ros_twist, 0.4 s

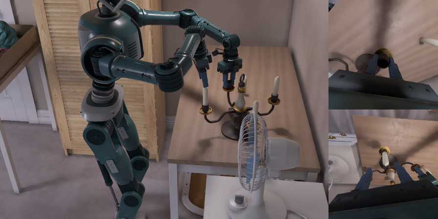R 422 -107 1110, 17 3 -99, -21 98 0, 64. L 542 97 978, 0 0 -100, 78 62 0, 30. Base. Camera 398 -1610 1940, -8 84 -54, 100 7 -3

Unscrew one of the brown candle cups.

right_twist: {linear: {x: 0.000, y: 0.000, z: 0.000}, angular: {x: 0.00, y: 0.00, z: 0.00}}
right_gripper: {position: 0.064}
left_twist: {linear: {x: 0.000, y: 0.002, z: 0.001}, angular: {x: 0.00, y: -0.01, z: 1.92}}
left_gripper: {position: 0.026}
cmd_vel: {linear: {x: 0.000, y: 0.000}, angular: {z: 0.000}}
